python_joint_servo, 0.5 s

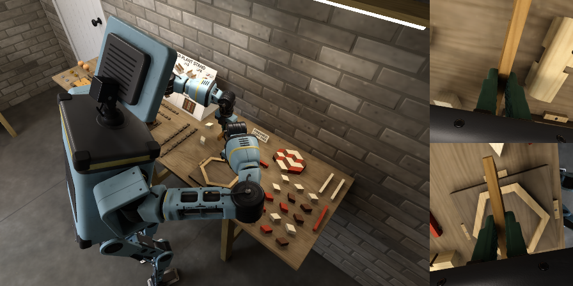R joints 113 36 -95 106 -87 87 -37, 459 -149 152, 0 -1 -100, -96 -29 0, 11. L joints 102 19 -95 69 -93 82 -110, 582 123 65, 0 1 -100, 35 -94 0, 11. Torso joints 472. Base. Camera 44 -732 1076, 33 59 -74, 88 -48 0
right.servo_j([1.971, 0.635, -1.658, 1.855, -1.517, 1.522, -0.648])
right.gripper.move(0.011)
left.servo_j([1.784, 0.338, -1.655, 1.196, -1.621, 1.431, -1.913])
left.gripper.move(0.011)
torso.move(0.472)
base.move(0.000, 0.000, 0.000)

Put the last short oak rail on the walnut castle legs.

right.gripper.move(0.000)
left.servo_j([1.909, 0.472, -1.595, 1.457, -1.548, 1.556, -2.132])
left.gripper.move(0.000)
